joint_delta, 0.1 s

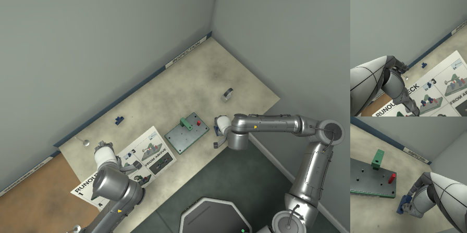R joints 65 83 -55 121 -118 84 -102, 551 -328 95, 0 -1 -100, 92 -39 0, 8, tips 16 33 134, 17 66 135, 7 48 68, -11 46 60. L joints 85 48 -42 107 66 -106 66, 669 134 320, 0 0 -100, -100 0 0, 104, tips 9 10 133, 25 -112 135, 7 -113 135, -11 -113 131. Torso joints 631. Base. Camera 439 0 1118, 28 -18 -94, -59 -81 -2

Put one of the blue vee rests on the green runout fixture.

R501488503491511456435492t505541479i509460478m500500500r500499501
